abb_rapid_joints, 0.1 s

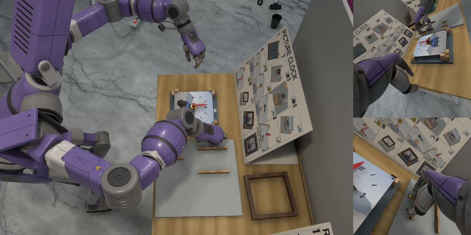R joints 140 45 -115 103 60 -62 80, 611 -189 28, 0 0 -100, 98 -18 0, 16, tips 17 25 106, 17 68 107, 6 44 74, -10 40 66. L joints 113 43 -67 81 96 -70 -27, 616 151 77, 0 -1 -100, -49 87 -1, 16, tips 15 -25 125, 15 -68 125, 6 -43 74, -10 -41 66. Torso joints 303. Base. Camera 441 -651 1043, 6 50 -86, 98 -18 -4
T_ROB_R: MoveAbsJ [139.7,45.0,-115.4,102.8,59.8,-61.8,79.6], vmax, fine, tool0;
T_ROB_R: g_MoveTo 15.5;
T_ROB_R: Set_thumb [17.1,25.4,106.4];
T_ROB_R: Set_index [17.1,68.2,107.4];
T_ROB_R: Set_middle [6.2,43.6,73.9];
T_ROB_R: Set_ring [-10.2,40.3,65.6];
T_ROB_L: MoveAbsJ [112.9,43.4,-67.3,81.0,95.6,-69.5,-26.8], vmax, fine, tool0;
T_ROB_L: g_MoveTo 15.7;
T_ROB_L: Set_thumb [15.0,-25.2,124.5];
T_ROB_L: Set_index [14.7,-68.3,125.4];
T_ROB_L: Set_middle [5.9,-43.4,74.4];
T_ROB_L: Set_ring [-9.7,-40.7,66.0];
Set_torso [302.8];
Set_base [0.0,0.0,0.0];

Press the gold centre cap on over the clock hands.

T_ROB_R: MoveAbsJ [137.8,45.0,-115.6,100.8,58.5,-59.7,78.6], vmax, fine, tool0;
T_ROB_R: g_MoveTo 15.9;
T_ROB_R: Set_thumb [17.1,23.4,106.4];
T_ROB_R: Set_index [17.1,67.2,107.4];
T_ROB_R: Set_middle [6.3,44.3,73.3];
T_ROB_R: Set_ring [-10.2,40.1,64.9];
T_ROB_L: g_MoveTo 15.4;
T_ROB_L: Set_thumb [15.3,-25.9,124.6];
T_ROB_L: Set_index [14.4,-68.0,125.3];
T_ROB_L: Set_middle [5.8,-43.6,74.7];
T_ROB_L: Set_ring [-9.7,-40.7,66.1];
